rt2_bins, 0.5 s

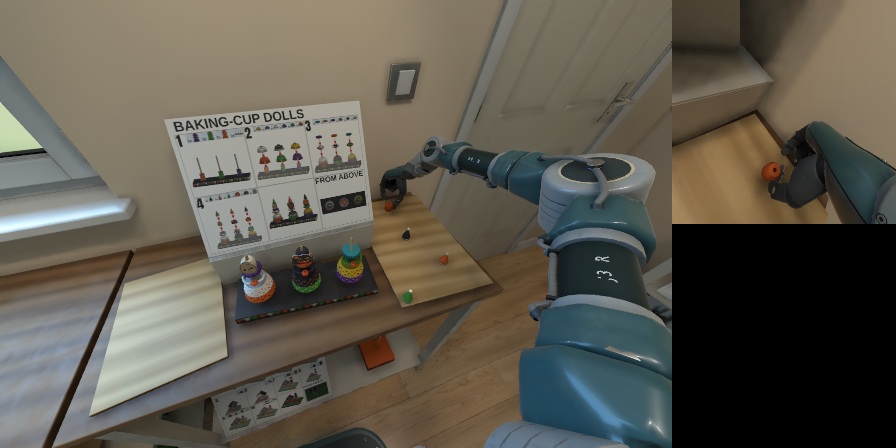R 685 -356 821, -2 5 -100, 91 42 0, 26, tips 15 19 124, 15 75 126, 6 43 74, -10 40 66, -21 39 60. Base. Head -14 43. Camera 134 -25 1279, 71 -18 -69, -25 -97 0

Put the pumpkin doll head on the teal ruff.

0 127 126 119 128 128 128 188 128 128 128 128 128 128 128 128 128 128 128 128 128 128 128 128 128 128 128 128
